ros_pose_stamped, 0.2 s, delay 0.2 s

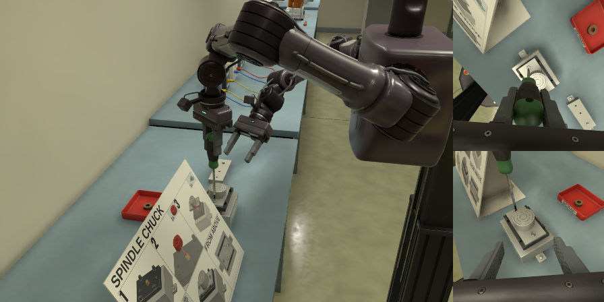R 444 -99 162, 37 70 -62, 88 -47 0, 70. L 485 44 248, 0 0 -100, 76 -65 0, 31. Base. Camera 240 1005 741, 19 -87 -45, -98 -21 0
right_pose: {position: {x: 0.4438, y: -0.0986, z: 0.1620}, orientation: {x: -0.770, y: -0.463, z: -0.375, w: 0.227}}
right_gripper: {position: 0.0701}
left_pose: {position: {x: 0.4848, y: 0.0435, z: 0.2482}, orientation: {x: -0.908, y: -0.419, z: 0.000, w: 0.000}}
left_gripper: {position: 0.0313}
base: {forward: 0.0000, left: 0.0000, turn_left: 0.000}

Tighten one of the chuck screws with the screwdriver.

right_pose: {position: {x: 0.4436, y: -0.0987, z: 0.1617}, orientation: {x: -0.770, y: -0.463, z: -0.375, w: 0.227}}
left_pose: {position: {x: 0.4820, y: 0.0441, z: 0.2479}, orientation: {x: -0.615, y: -0.788, z: 0.000, w: 0.001}}
left_gripper: {position: 0.0000}
